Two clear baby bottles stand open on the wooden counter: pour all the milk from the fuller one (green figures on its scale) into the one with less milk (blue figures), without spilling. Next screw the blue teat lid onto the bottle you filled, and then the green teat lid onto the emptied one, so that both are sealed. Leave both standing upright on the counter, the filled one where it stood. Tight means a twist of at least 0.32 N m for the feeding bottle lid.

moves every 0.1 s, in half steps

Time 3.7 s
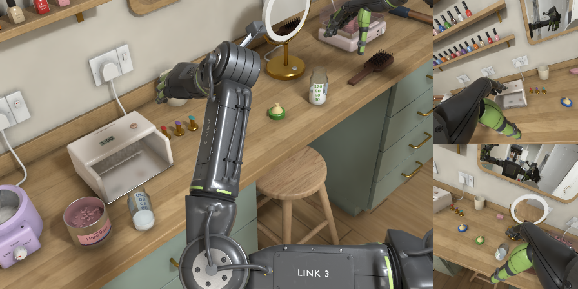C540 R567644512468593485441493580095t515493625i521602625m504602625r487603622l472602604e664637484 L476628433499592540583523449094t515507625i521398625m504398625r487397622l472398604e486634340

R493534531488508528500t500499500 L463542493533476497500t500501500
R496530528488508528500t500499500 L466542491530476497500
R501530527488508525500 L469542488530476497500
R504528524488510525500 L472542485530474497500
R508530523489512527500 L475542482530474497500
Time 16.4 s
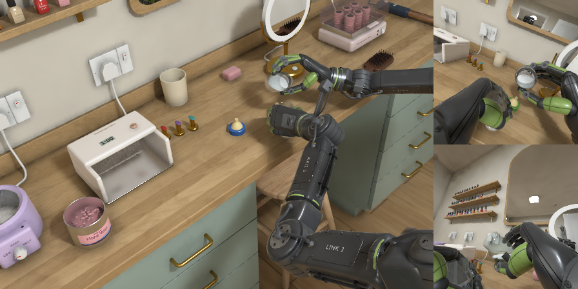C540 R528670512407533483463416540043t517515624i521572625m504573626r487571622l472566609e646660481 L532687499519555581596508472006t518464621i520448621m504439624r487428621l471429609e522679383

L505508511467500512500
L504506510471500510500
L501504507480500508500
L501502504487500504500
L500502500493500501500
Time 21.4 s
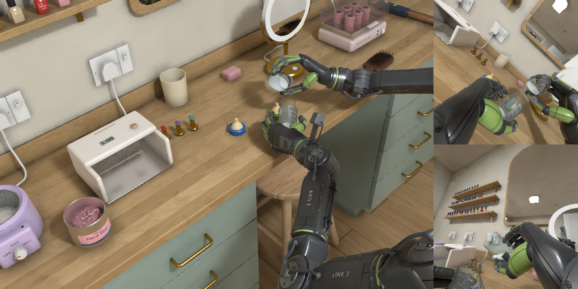C540 R528670512407533483463416540043t517515624i521572625m504573626r487571622l472566609e646660481 L531689494524520595597501475060t515490624i521413626m504415626r488415622l472414609e525693370

Lt500496500i500504500m500505500r500505500l500505500
Lt500496500i500504500m500505500r500505500l500505500
Lt500496500i500504500m500505500r500505500l500505500
Lt500496500i500505500m500505500r500505500l500505500
R500496497501500499500 Lt500501500i500505500m500501500r500505500l500505500
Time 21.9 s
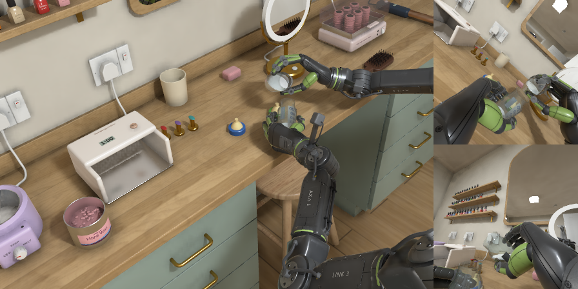C540 R528670512407533483463416540043t517515624i521572625m504573626r487571622l472566609e646660481 L531689494524520595597501475049t515485624i521420626m504422626r488423622l472423609e525693370

R499498496508502500500 Li500505500r500505500l500505500
R499502496514504500500 Li500506500r500500499l500505500
R500504494517506501500 Li500506500r500499500l500505500
R502504496517506501500 Lt500498500i500501500m500501500r500501500l501500500
R502500496511504500500 Lt501483498i500507499m500505499
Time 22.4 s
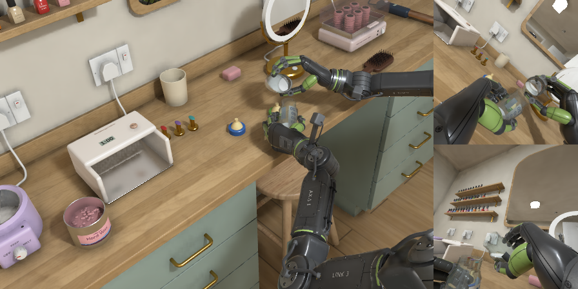C540 R528671512407535490464412531043t517515624i521572625m504573626r487571622l472566609e646662480 L531689494524520595597501475048t515488624i521426626m504423626r487425622l472430609e525693370

Lt502469494i499514497m500508498r500504499l500498500
Lt503462489i499520494m500510497r500505499
Lr500506499
Lt503463489i500523494m500512497l500503500
Lt502463489
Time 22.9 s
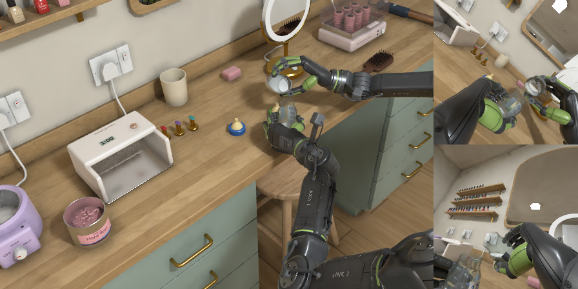C540 R528671512407535491464411530043t517515624i521572625m504573626r487571622l472566609e646663480 L531689494524520595597501475043t516483624i521425625m504425625r487426621l472428609e525693370

hold
Lt502462488r501505499
R499496496
R500496494
hold
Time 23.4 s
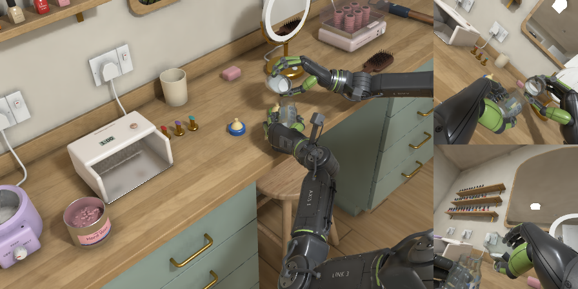C540 R527671511407535491464411530043t517515624i521572625m504573626r487571622l472566609e646663480 L531689494524520595597501475043t516484625i521426625m504425625r488427621l472431609e525693370

R502496496
hold
hold
hold
hold
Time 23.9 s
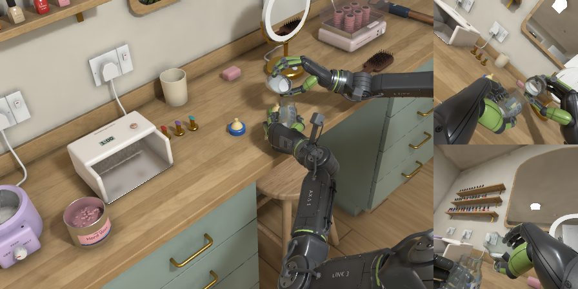C540 R528671511407535491464411530043t517515624i521572625m504573626r487571622l472566609e647663480 L531689494524520595597501475043t516484625i521426625m504425625r488427621l472431609e525693370

Lt501462488
hold
hold
R497496494508500503500
R497496494518500505500
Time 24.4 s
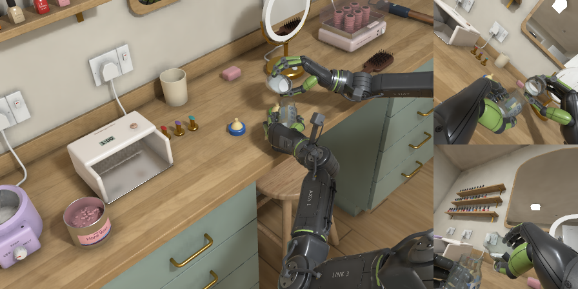C540 R528671511406534492465411528043t517515624i521572625m504573626r487571622l472566609e646663480 L531689494524520595597501475043t516484625i521426625m504425625r488427621l472431609e525693370

R499496493518500505500
R500494494514500503500
R500494494511500503500
R500494494510500502500
R500496494508500500500
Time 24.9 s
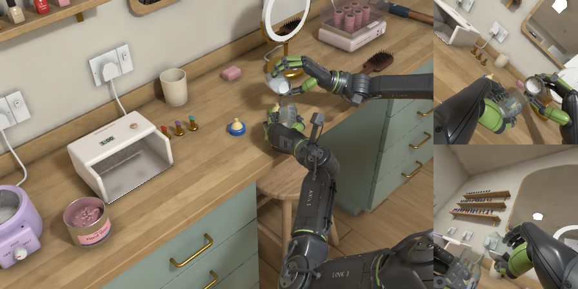C540 R527671510405532496468407516043t517515624i521572625m504573626r487571622l472566609e645664479 L531689494524520595597501475043t516484625i521426625m504425625r488427621l472431609e525693370

R500494497507500502500
R500494497507500502500
R500494497507500502500
R502494496507500502500
R502494496507500502500 Lt500462488m501511497
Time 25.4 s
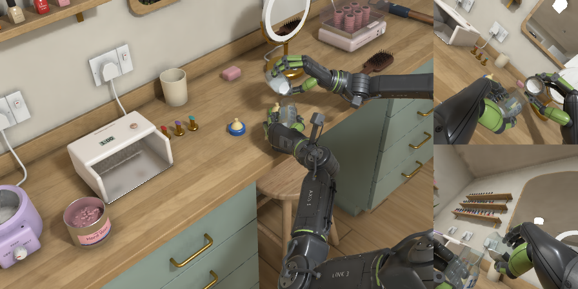C540 R527670510405531498469405510043t517515624i521572625m504573626r487571622l472566609e645664479 L531689494524520595597501475043t516484625i521426625m504425625r488427621l472431609e525693370

R500494494507500502500
R499494496507500502500
R499494496507500502500
R500494497507500502500
R502492496507500502500
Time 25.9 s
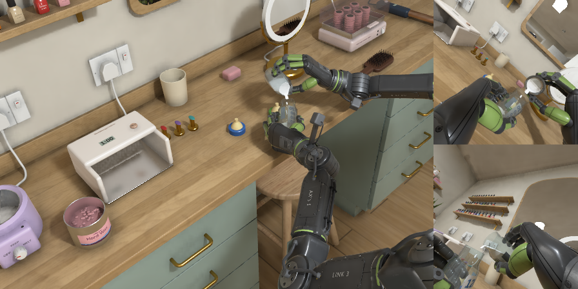C540 R527670510404530500470405504043t517515624i521572625m504573626r487571622l472566609e645664479 L531689494524520595597501475043t515484624i521426625m505425625r488427621l472431609e525693370

R502492496507500502500
hold
R500494497506500500500
R499494496507500502500
R500494494507500502500
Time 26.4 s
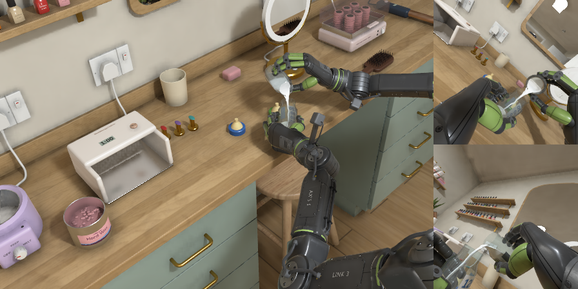C540 R528668510404528502472404499043t517515624i521572625m504573626r487571622l472566609e644664479 L531689494524520595597501475043t515484624i521426625m505425625r488427621l472431609e525693370

R500496494507500502500
R502494496507500502500
R502494496507500502500
R502494496507500502500
R500494494508500503500
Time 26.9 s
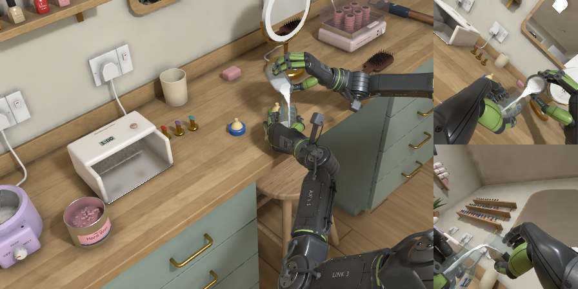C540 R528668510404527504473404493043t517515624i521572625m504573626r487571622l472566609e644664479 L531689494524520595597501475043t515484624i521426625m505425625r488427621l472431609e525693370

R499494496508500503500 Lt504460487i499524494m500514497l500501500
R500494494510500502500
R500492494510500502500 Lt503459487l500502500
R500492494510500502500
R500492494511498503500
